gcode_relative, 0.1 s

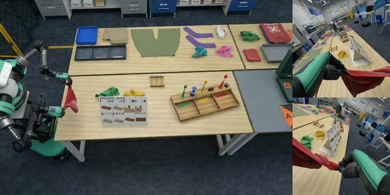R 481 -210 305, 11 22 -97, 99 -14 8, 0, tips 14 47 122, 22 53 126, 3 47 126, -12 47 122, -28 49 110. L 521 22 343, 24 -27 -93, -97 -16 -21, 0, tips 13 -47 123, 23 -50 126, 4 -50 126, -12 -47 122, -27 -49 110. Base. Camera 1069 -1027 1725, 5 53 -84, 100 -9 0

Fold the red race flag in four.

T1 G91 G1 X-0.1 Y1.9 Z3.1 A1.2 B-0.9 C-0.9 S0.0
T2 G91 G1 X3.7 Y-3.0 Z8.4 A1.1 B-1.9 C1.8 S0.0
